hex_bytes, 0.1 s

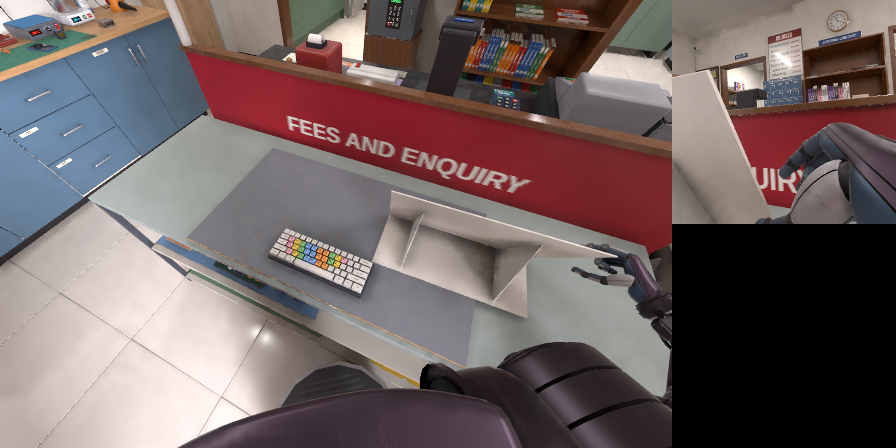R 545 492 256, -63 50 60, 36 -50 79, 25, tips 12 13 105, 13 66 106, 6 37 62, -8 33 55, -18 33 50. Base. Head -11 54. Camera 676, 0 81 58, 100 0 0

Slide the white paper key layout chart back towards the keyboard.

8227FE847800800800AF4800800800800800800800800800800800800800800800800800800800800
